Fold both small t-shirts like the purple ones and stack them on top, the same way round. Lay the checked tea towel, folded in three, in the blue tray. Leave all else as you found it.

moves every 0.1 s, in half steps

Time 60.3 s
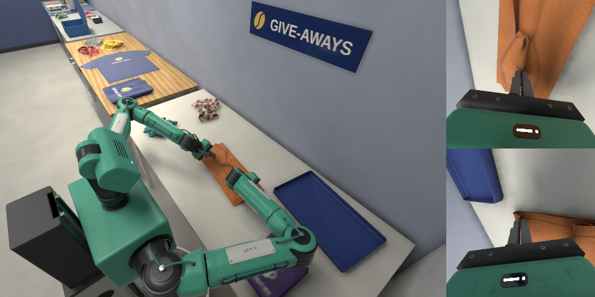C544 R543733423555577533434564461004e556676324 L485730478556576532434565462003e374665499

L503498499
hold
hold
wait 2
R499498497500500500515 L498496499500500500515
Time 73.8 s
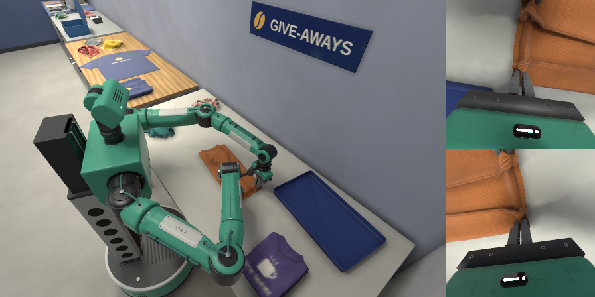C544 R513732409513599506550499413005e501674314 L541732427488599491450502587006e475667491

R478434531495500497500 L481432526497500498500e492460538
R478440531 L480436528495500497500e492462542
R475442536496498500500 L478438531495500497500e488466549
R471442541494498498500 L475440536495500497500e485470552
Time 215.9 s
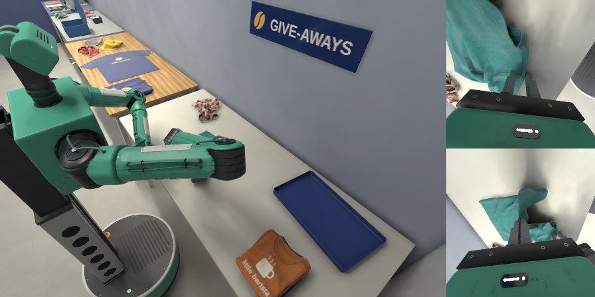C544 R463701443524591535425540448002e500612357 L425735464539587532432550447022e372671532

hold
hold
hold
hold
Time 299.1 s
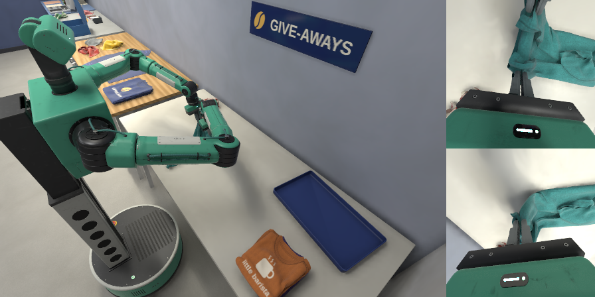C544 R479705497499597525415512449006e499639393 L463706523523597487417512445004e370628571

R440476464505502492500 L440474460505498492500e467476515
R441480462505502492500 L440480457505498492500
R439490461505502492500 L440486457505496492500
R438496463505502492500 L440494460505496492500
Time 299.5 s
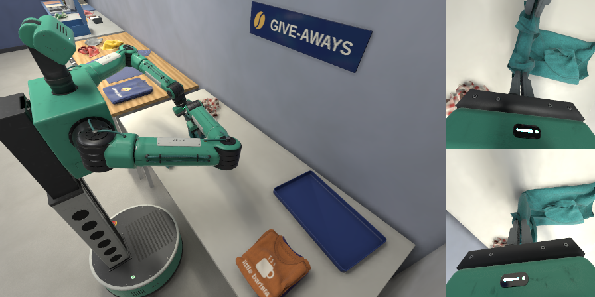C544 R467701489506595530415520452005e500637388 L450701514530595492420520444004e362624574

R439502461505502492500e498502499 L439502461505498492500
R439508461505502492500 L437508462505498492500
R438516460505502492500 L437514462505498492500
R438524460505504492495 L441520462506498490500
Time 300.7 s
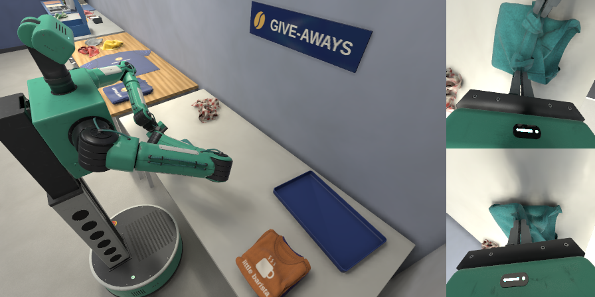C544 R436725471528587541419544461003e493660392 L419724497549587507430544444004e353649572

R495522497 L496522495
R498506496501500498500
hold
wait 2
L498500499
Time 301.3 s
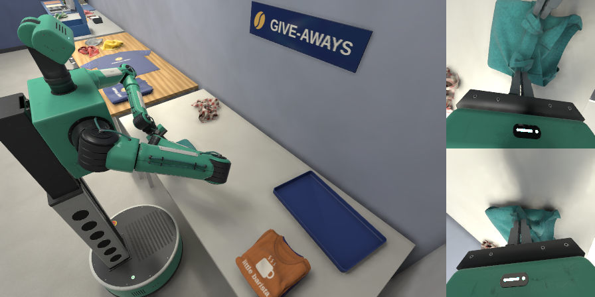C544 R435728471529586541420546462003e491663393 L419727497550586508431546444004e352652571

R502500501 L502502501500500500500
R507504504498498503500 L505506503498502503500
R508504505498498506500 L507506504497502505500
R503500502500500504500
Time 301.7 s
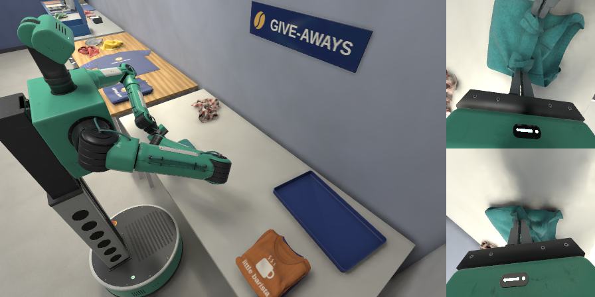C544 R437728472527587541419543460003e492662392 L420728497549587506429543444004e352651572

hold
hold
R499500497
R499500497500500500527 L499498497500500500526
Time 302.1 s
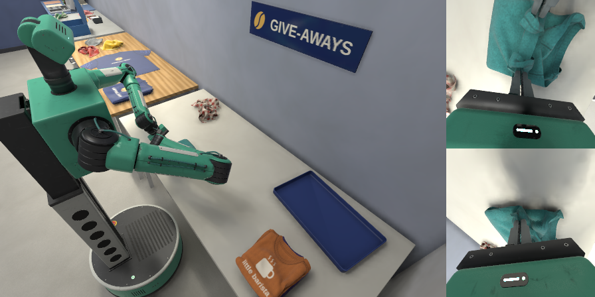C544 R437728472526588541419543461003e492662391 L420728498548587506429543444006e352651572

R498498496499500502500 L498498496499500502500
R495496497498498503500 L498496496498500503500
R495498497498498503500 L498496496498502503500
R497498498498500503500 L498496496498502503500
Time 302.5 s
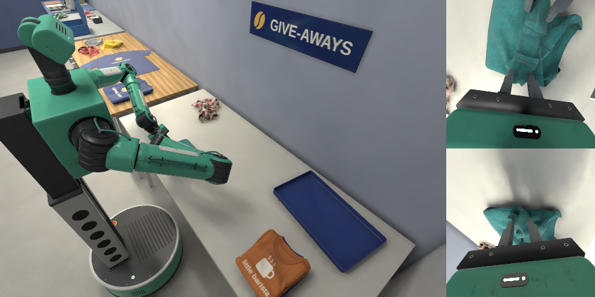C544 R436728471524589539418540459030e492661391 L420728497546588504428541444030e353650572

L498498499
hold
hold
hold
R490496494500500500520 L490496494500500500520
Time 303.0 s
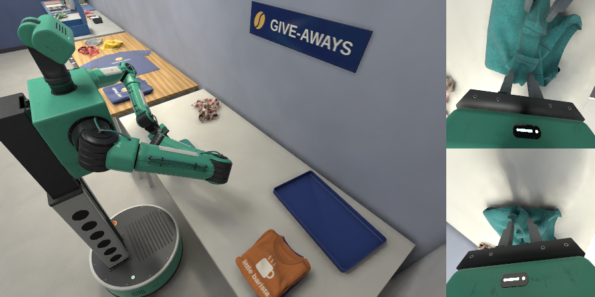C544 R436728471524589539418540459030e492661391 L420728497546589504428540444030e353649572

R483492489499498502500e502494508 L483492486499500502500
R480482490498498503500 L481482485498500503500
R485472493496498507500 L488470490497502505500e508472505
R500458500492498512500 L503458499494504513500e513452509
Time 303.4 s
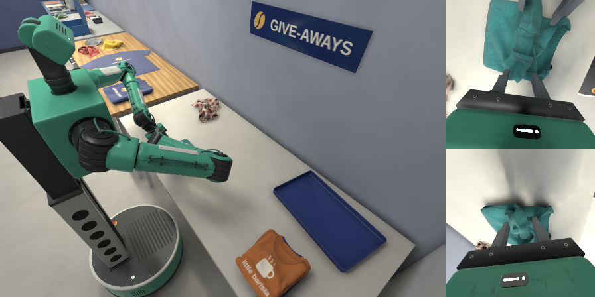C544 R433725470521590538417537458050e493659393 L416724495544590502426537443050e353647573

R518450509489496517500 L521450508490506520500e517434511
R532458520486494522500 L537460516486506522500
R542474527484492525500 L548476521485506524500
R554488534484492525500 L557490529483506527500
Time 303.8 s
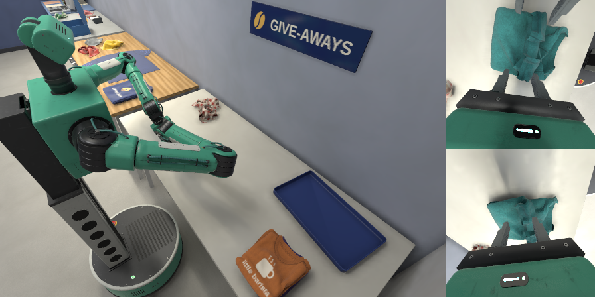C544 R439717474505596529415519451050e497648390 L424716499529595492419520444050e357634574

R562496537484494525500 L562494537483508527500
R560498536484494525500 L562496537484508525500
R554498530484494525500 L557500534485506524500
R547504527488494523500 L548510528484504521500
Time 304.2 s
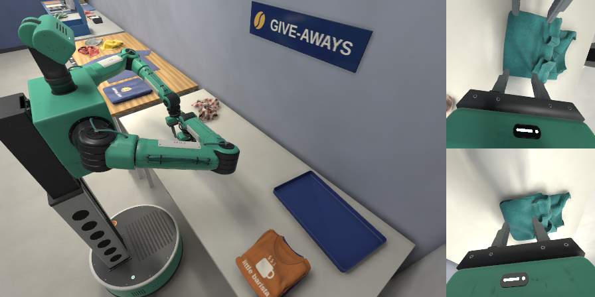C544 R452716481485598516416496446050e499644390 L437716507509597480415497448050e364629573

R540516523491494518500 L540518523486504517500
R527522517492496512500 L527522517491504513500
R517518511495498508500 L517516511495504508500
R508508503 L506510506
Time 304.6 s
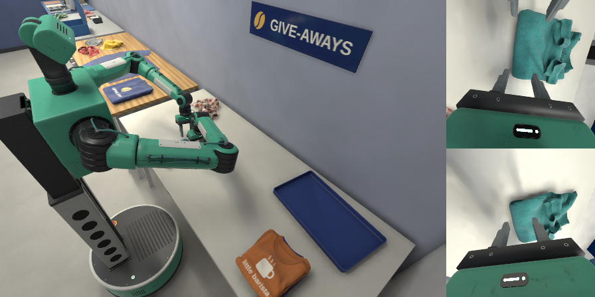C544 R459720486474596510419484444050e497646393 L444720511498596472414484451050e370633570

R501502498499500502500
L497498498
hold
R498500499 L498500499
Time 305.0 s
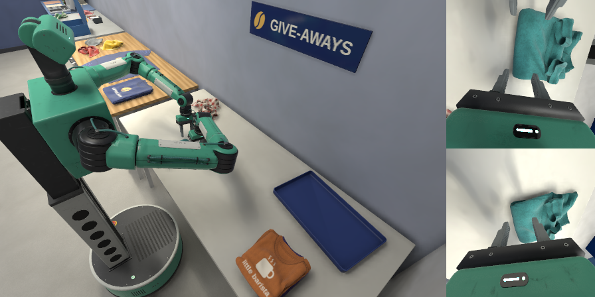C544 R459721486473596509419483444050e497647393 L444721511498596472414484451050e370634570

R497512498 L497512498e507502497
R498524496 L492524497
R497530493 L493528496
R497528493 L493530496
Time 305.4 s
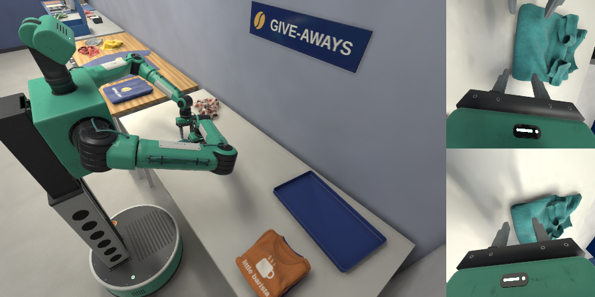C544 R459725485473596509419483444050e497649393 L443725511498596472414484451050e371635569

R496530495 L492530497
R495528497 L491528499
R497516498 L494516498
hold
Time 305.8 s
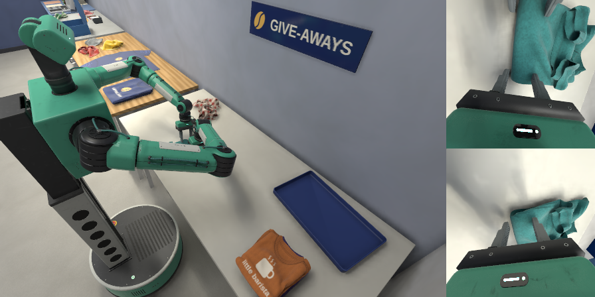C544 R458731485473596509419483444050e496652393 L442731511498596472414483451049e371639569

R498498499
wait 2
R498500499 L498502499
R498504499 L498504499
R499510497 L498508499
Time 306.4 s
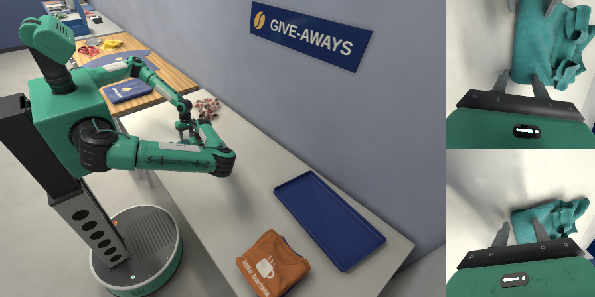C544 R458732485473596509419483444050e496653393 L442732511498596472414484451049e371639569

R499514497 L498510496
R498514496 L498512496
R499512494 L498512496
R500510496 L498510499
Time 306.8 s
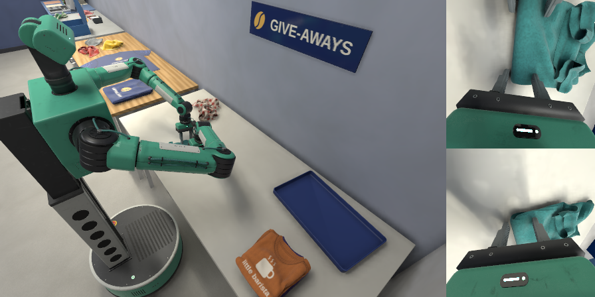C544 R458735484473596509419483444050e495654393 L442734510498596472414484451050e371641568

R499508497 L498506499
L498504499
hold
hold
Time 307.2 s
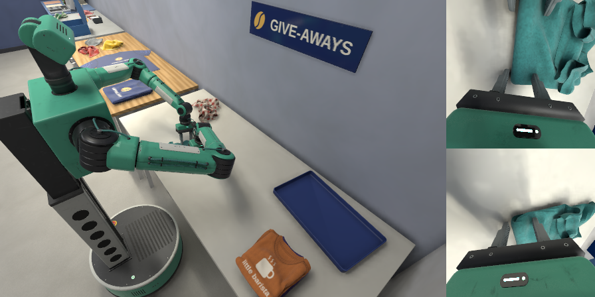C544 R458736484473596509419483444050e495655393 L442736511498596472414483451050e371642568

L498498499
R498500499500500500460 L498498499500500500460
R498500499500500500460 L498498499500500500460
R498498499500500500490 L498500499500500500490
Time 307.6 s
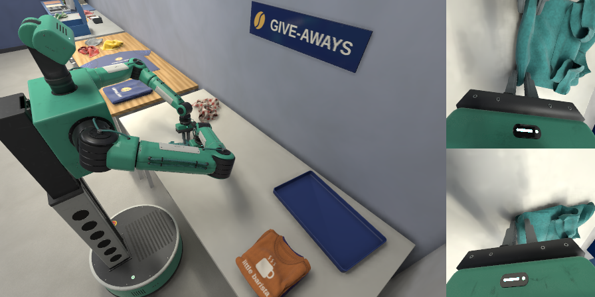C544 R458736484473596509419483444013e495655393 L442735510498596471414483451012e371641568

R498498499501500498491 L498500499502500501492
R498500499501500498490 L498500499502500501490
R499500497500500500493 L499498497501500498490
R499500497500500500493 L498500499501500498494
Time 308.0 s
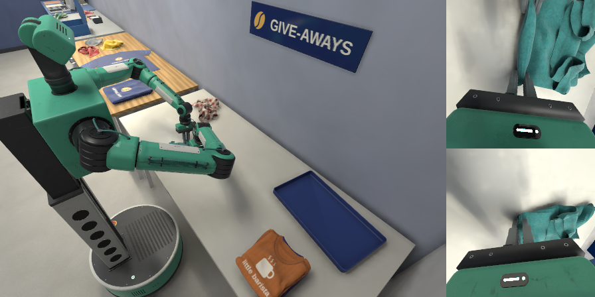C544 R458736484474596510419483444008e495655393 L442735510498596472414484451008e371641568

R498500499500500500495 L498500499500500500494
hold
hold
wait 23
R498492496 L498494499
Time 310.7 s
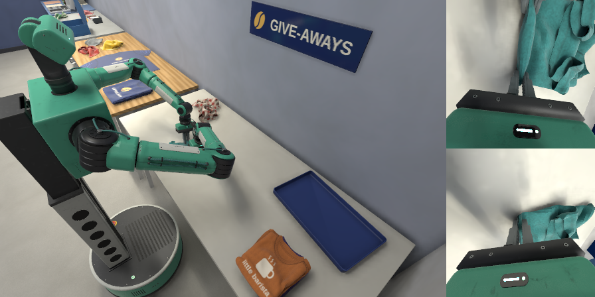C544 R458736484474596510419483444008e495655393 L442735510497596472414483451008e371641568

R498482496 L498484499e502490501
R496470495 L497470498e500480504
R492458495 L495460497e496476507
R490450494 L493452496501500498500e493476507
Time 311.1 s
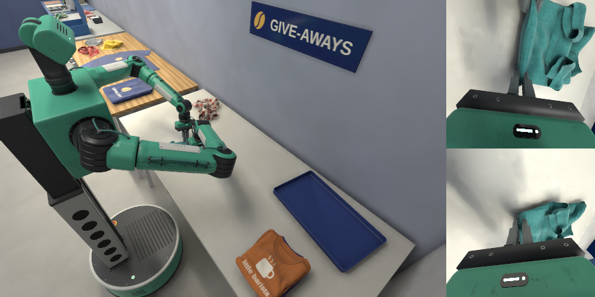C544 R457730484474596510419483444007e496652392 L441730510498596472414483451008e370638569

R488446492501500498500 L490448494e486474510
R482442491502500497500 L485442490502498497500e487472509
R474440486502502497500 L476438485502498497500e481468511
R471438482503502495500e509464494 L470434481503500495500e480464513
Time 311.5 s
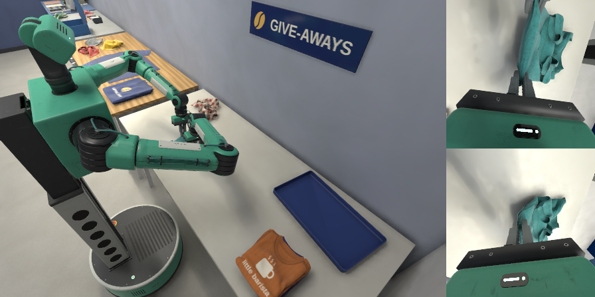C544 R454718482476596511418486444007e498646390 L438718508500596473415486450008e366631572

R469438478502502494500 L463434476503500495500e473464513
R463436476503500495500 L460434474503498495500e475466510
R460438474503502495500 L459438471503498495500e475468510
R459440471504502493500 L459442471504498493500
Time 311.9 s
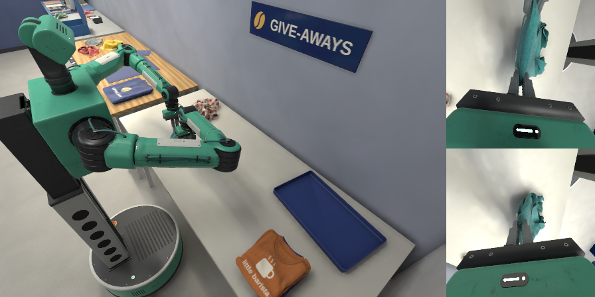C544 R446705477480597514417491445007e500638388 L430704503505597476415491449008e360623574

R460444470504502493500 L458446473504498493500
R462448474503502495500 L462448474503500495500
R467448481503502495500 L467448477503500495500
R472450484503500495500 L472450480503498495500
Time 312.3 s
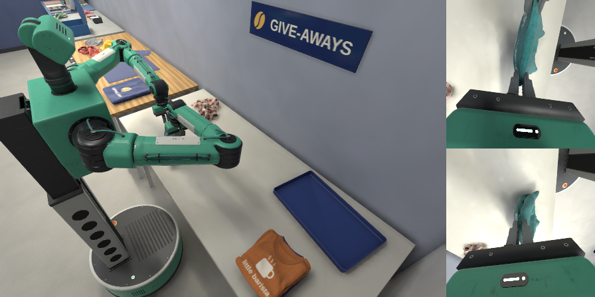C544 R438693472485597517416496446007e501633387 L422693498510597479415497448008e355617576

R475452484503500495500 L477452483502498497500
R481464485 L484462488502500497500
R488474490502502497500 L488474490e499480497
L494486494
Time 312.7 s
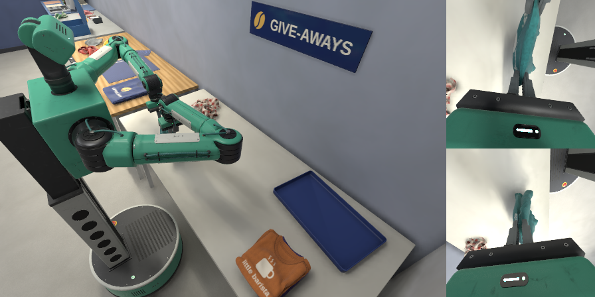C544 R434685469488597519415500447007e501628388 L418684496513597481415500447008e353612576

L497494498
R498498499
hold
hold
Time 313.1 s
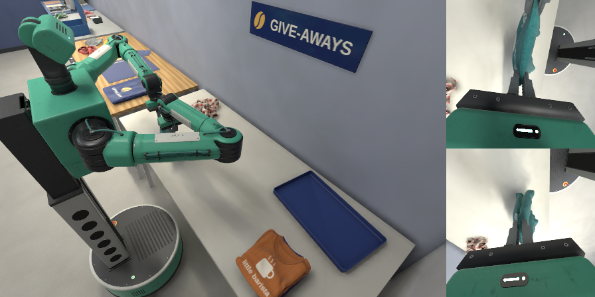C544 R434684469488597519415500447007e501628389 L418684496512597481415500447008e353612576

hold
L498498496
hold
hold
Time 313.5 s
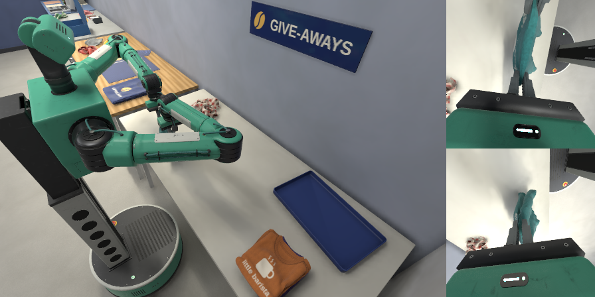C544 R434684469488597519415500447007e501628389 L418684495512597481415500447008e353612576

L499498497
hold
hold
hold
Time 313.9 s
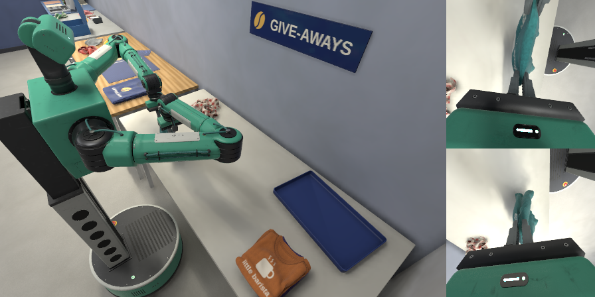C544 R434684469488597519415500447007e501628389 L418684495512597481415500447008e353612576

hold
hold
hold
hold
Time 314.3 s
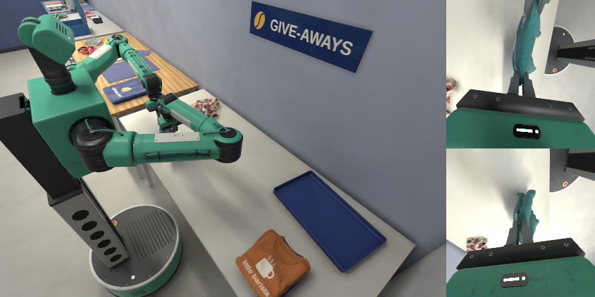C544 R434684469488597519415500447007e501628389 L418684495512597481415500447008e353612576

hold
hold
hold
hold
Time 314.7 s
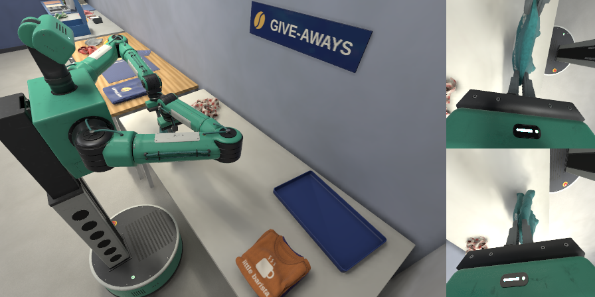C544 R434684469488597519415500447007e501628389 L418684495512597481415500447008e353612576

hold
hold
R512496508501496498500 L507496507501496498500
R528492520502490497500 L520492517503490495500
